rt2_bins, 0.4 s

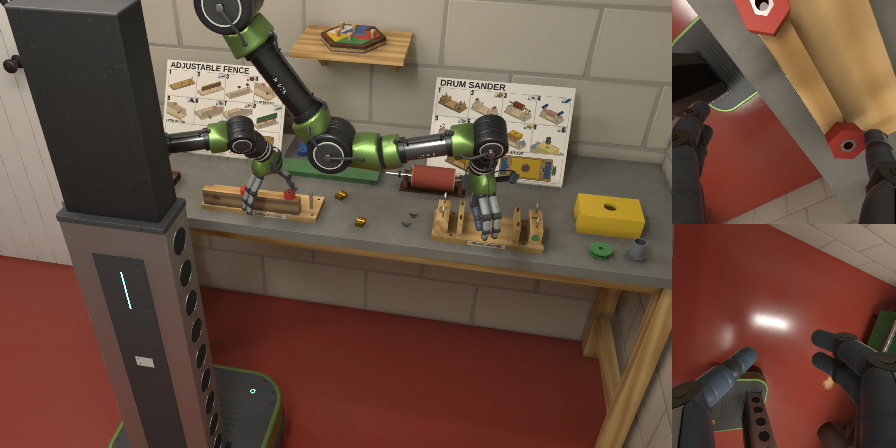R 99 -784 200, -31 -18 -93, -88 -32 35, 50, tips 0 -34 145, 12 33 147, -12 33 147. L 281 -202 88, 0 1 -100, 77 -64 0, 126, tips 0 83 142, 12 -74 147, -12 -74 147. Base. Camera -1150 -707 1102, 79 17 -59, 21 -98 -1

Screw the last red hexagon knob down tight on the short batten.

0 128 128 128 128 128 128 153 128 128 128 128 128 128 128 128 128 110 119 129 128 128 128 0 128 123 130 128 128 128 128 128 128 128 128 128
